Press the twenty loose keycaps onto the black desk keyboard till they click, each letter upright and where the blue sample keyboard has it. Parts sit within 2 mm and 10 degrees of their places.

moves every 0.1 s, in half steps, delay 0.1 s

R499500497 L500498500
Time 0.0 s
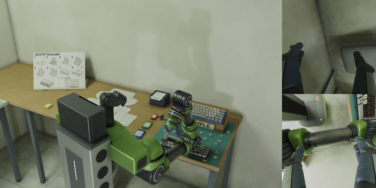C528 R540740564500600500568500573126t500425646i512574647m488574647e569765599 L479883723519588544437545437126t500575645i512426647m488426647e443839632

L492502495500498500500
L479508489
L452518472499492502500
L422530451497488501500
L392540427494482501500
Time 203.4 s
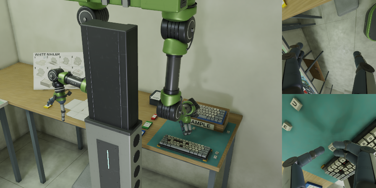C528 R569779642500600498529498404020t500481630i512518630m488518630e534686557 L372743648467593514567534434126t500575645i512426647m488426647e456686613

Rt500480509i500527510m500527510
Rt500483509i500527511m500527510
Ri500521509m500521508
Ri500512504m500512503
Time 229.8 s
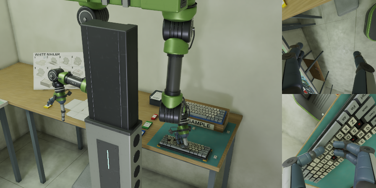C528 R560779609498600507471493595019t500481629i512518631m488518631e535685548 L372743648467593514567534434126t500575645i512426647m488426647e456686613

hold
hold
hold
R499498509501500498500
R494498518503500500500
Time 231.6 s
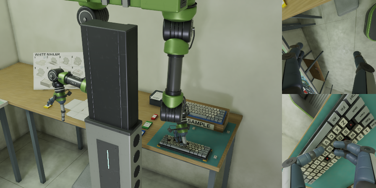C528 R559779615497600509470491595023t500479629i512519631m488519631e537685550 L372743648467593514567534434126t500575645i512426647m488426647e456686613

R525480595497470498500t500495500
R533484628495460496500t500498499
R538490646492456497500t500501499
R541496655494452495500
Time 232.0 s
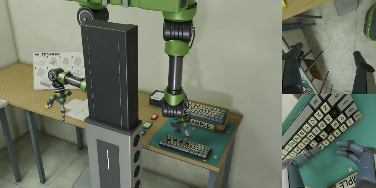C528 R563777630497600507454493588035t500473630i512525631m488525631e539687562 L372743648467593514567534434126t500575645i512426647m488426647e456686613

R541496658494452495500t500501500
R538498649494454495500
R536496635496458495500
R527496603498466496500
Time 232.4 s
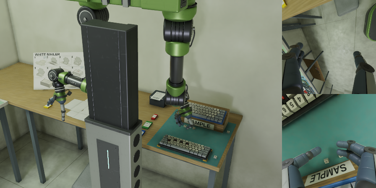C528 R570777656498600501432498574034t500474630i512525631m488525631e544685587 L372743648467593514567534434126t500575645i512426647m488426647e456686613

R519496573500476497500
R511498540500486497500
hold
hold
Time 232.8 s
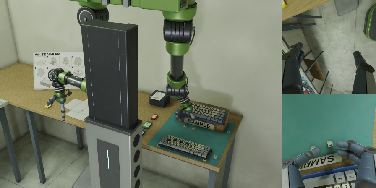C528 R573776668500600500423500564034t500474630i512525631m488525631e547680603 L372743648467593514567534434126t500575645i512426647m488426647e456686613

hold
hold
R503512502500498500500t500501500m500499500
R504526505500494500500t500503499i500498499m500498499
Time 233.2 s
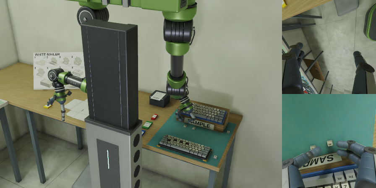C528 R573776668500600500423500563034t500474630i512525631m488525631e547680604 L372743648467593514567534434126t500575645i512426647m488426647e456686613

R506538509500492500500t500503500i500497500m500497500
R506544509500492500500t500502499i500498499m500498499
R505538506t500501500i500498500m500498500
R502530501t500502500
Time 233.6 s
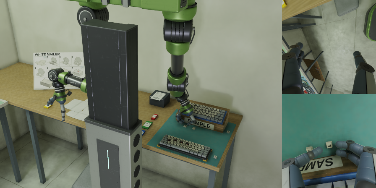C528 R574783670500600500420500560029t500477629i512523630m488523630e548677610 L372743648467593514567534434126t500575645i512426647m488426647e456686613

Rt500499500i500501500m500500501
Rt500500501i500500501
hold
Rt500504500i500496500m500495499
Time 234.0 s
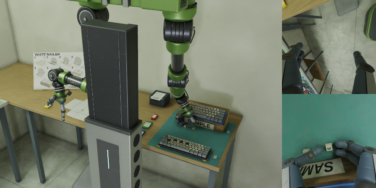C528 R574786670500600500420500560029t500477629i512523631m488523631e549674616 L372743648467593514567534434126t500575645i512426647m488426647e456686613

Rt500505500i500495500m500494500
R501500498t500505500i500495500
Rt500505500i500495500m500495500
Rt500505500i500495500m500495500
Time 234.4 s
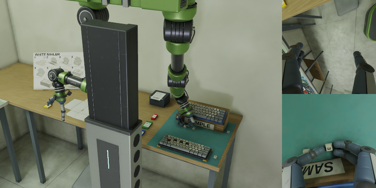C528 R574786670500600500420500560019t500482630i512518631m488517631e549674616 L372743648467593514567534434126t500575645i512426647m488426647e456686613

Rt500505500i500495500m500495500
Rt500505500i500495500m500495500
Rt500505500i500495500m500495500
Rt500500499i500499500m500495500
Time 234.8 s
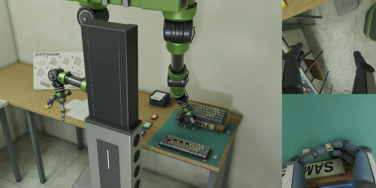C528 R574786670500600500420500560009t500487630i512514631m488512631e549673616 L372743648467593514567534434126t500575645i512426647m488426647e456686613

Rt500499499i500500499m500495499
Rm500494499
Rt500503499i500498499m500500499
Rt500505498i500496499m500499499
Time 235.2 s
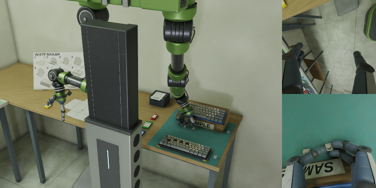C528 R574786670500600500420500560007t500486629i512514631m488507631e549673616 L372743648467593514567534434126t500575645i512426647m488426647e456686613

Rt500504499i500497499m500501499
Rm500499499
Ri500496498
hold
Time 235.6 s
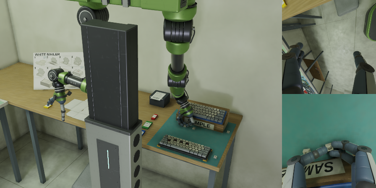C528 R574786670500600500420500560005t500488629i512514631m488507630e549673616 L372743648467593514567534434126t500575645i512426647m488426647e456686613

R498498489
R497498480
R493498465
R492498457
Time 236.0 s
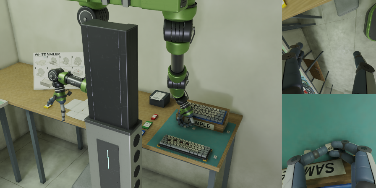C528 R574786669500600500420500560005t500488629i512514631m488507629e548675614 L372743648467593514567534434126t500575645i512426647m488426647e456686613

R493498455
R494500464m500501501
Rt500501500
Ri500497498
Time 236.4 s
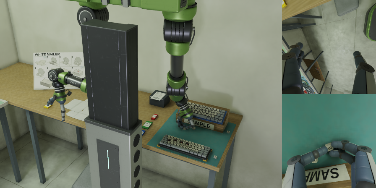C528 R572785662500600500420500560005t500488629i512514631m488507630e547680604 L372743648467593514567534434126t500575645i512426647m488426647e456686613

R499502494i500499500m500500499
Rt500499499i500501500m500500499
Rt500498499i500502500m500502499
Rt500496500i500504500m500504500
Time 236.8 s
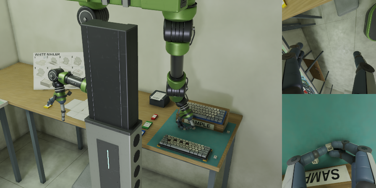C528 R572786662500600500420500560006t500487629i512514631m488507629e546680602 L372743648467593514567534434126t500575645i512426647m488426647e456686613

Rt500495500i500505500m500505500
Rt500491500i500508500m500513501
Rt500493500i500505499
Rm500509501
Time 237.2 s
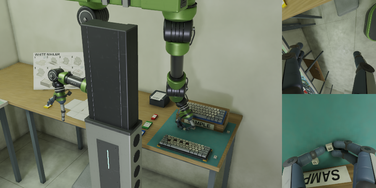C528 R572786661500600500420500560020t500481629i512520631m488515629e546680602 L372743648467593514567534434126t500575645i512426647m488426647e456686613

Ri500501500
R501498498t500496500i500503500m500505500
R501488498
R501474498m500503500
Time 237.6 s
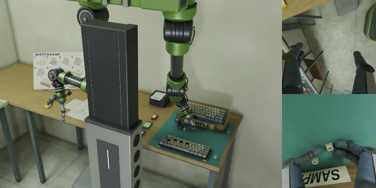C528 R572786662500600500420500560030t500476629i512523630m488523630e546680602 L372743648467593514567534434126t500575645i512426647m488426647e456686613

R500458497
R498450499
R500454497
R500464500
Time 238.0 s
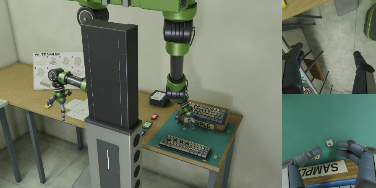C528 R572779662500600500420500560033t500474629i512525630m488525630e546682598 L372743648467593514567534434126t500575645i512426647m488426647e456686613

R500478497
hold
hold
hold
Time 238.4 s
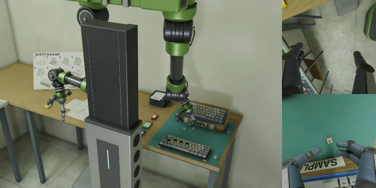C528 R572776662500600500420500560033t500474629i512525630m488525630e545683595 L372743648467593514567534434126t500575645i512426647m488426647e456686613

hold
R501498498500506500500
R500498497500516500500
R500498497500534500500
R499500494500552500500
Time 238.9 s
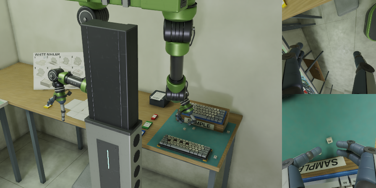C528 R572776661500600500423500564033t500474629i512525630m488525630e545683596 L372743648467593514567534434126t500575645i512426647m488426647e456686613

R499500494500564500500
R500502493500566500500
R499502494500554500500
R500502493500540500500
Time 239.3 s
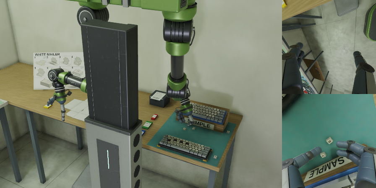C528 R572776661500600500448500586033t500474629i512525630m488525630e547681600 L372743648467593514567534434126t500575645i512426647m488426647e456686613

hold
R500500497
hold
hold
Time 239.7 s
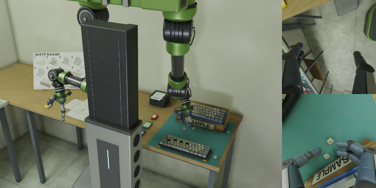C528 R572776660500600500460500592033t500474629i512525630m488525630e548680602 L372743648467593514567534434126t500575645i512426647m488426647e456686613

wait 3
R500512497500502500500t500501500i500499500
R500528497500504500500t500503499i500498499m500498500
R500540497t500505500i500495500m500496500
R500544500499504502500
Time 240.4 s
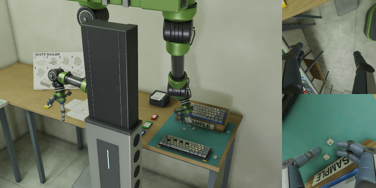C528 R572778660500600500461500592032t500475629i512524630m488524630e549680603 L372743648467593514567534434126t500575645i512426647m488426647e456686613

R500538500t500501501i500499501m500499501
R500530500500502500500t500502500i500499500m500498500
R500518497t500501500i500498500m500498500
Rt500502499i500498499m500499499
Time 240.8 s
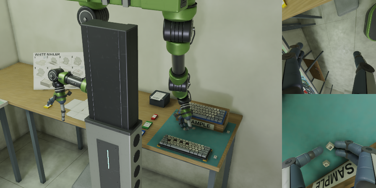C528 R572785661500600500462500593026t500478629i512521631m488522631e550676611 L372743648467593514567534434126t500575645i512426647m488426647e456686613

Rt500501500i500499500m500498500
Rt500502500i500499500m500499500
Rt500502501i500497501m500497501
Rt500504500i500495500m500496500
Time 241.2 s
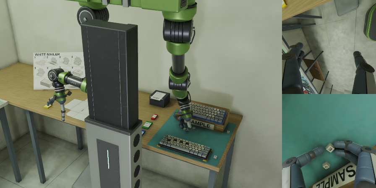C528 R572786661500600500462500593022t500480629i512519630m488519630e551676612 L372743648467593514567534434126t500575645i512426647m488426647e456686613

Rt500505500i500495500m500495500
Rt500505500i500495500m500495500
Rt500505500i500495500m500495500
Rt500505500i500495500m500495500
